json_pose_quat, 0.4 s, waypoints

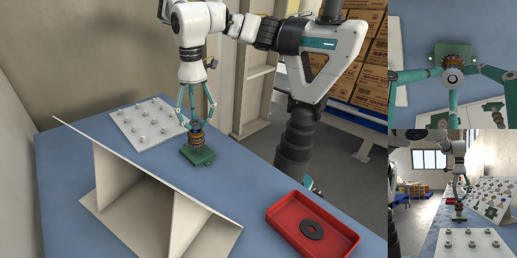R 506 -171 132, 0 0 -100, 60 80 0, 33, tips 0 -23 198, 20 11 199, -19 13 199. Base. Camera 886 230 490, -56 -60 -57, -71 71 -6
{"arm": {"position": [0.506, -0.171, 0.132], "rotation": [0.001, -0.317, -0.948, -0.001], "gripper": 0.033, "thumb": [0.000, -0.023, 0.198], "index": [0.020, 0.011, 0.199], "middle": [-0.019, 0.013, 0.199]}, "base": [0.000, 0.000, 0.000]}

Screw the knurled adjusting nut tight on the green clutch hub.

{"arm": {"position": [0.506, -0.172, 0.133], "rotation": [0.001, -0.716, -0.698, -0.001], "gripper": 0.018, "thumb": [0.000, -0.004, 0.192], "index": [-0.007, -0.002, 0.189], "middle": [0.004, -0.005, 0.189]}}
